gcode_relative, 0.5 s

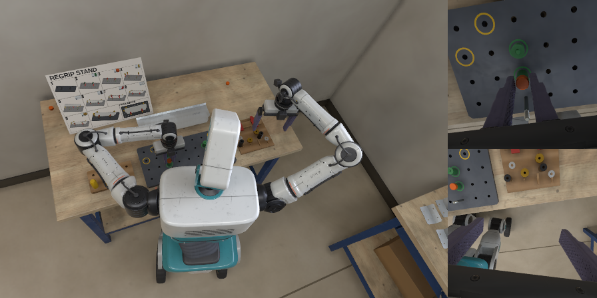R 372 -292 294, 0 0 -100, 0 -100 0, 128. L 342 138 45, 0 0 -100, 28 -96 0, 25. Base. Camera -295 123 1328, 47 -17 -87, -8 -99 15

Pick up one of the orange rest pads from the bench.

T2 G91 G1 X-0.2 Y1.0 Z21.0 A0.0 B0.0 C0.0 S35.7
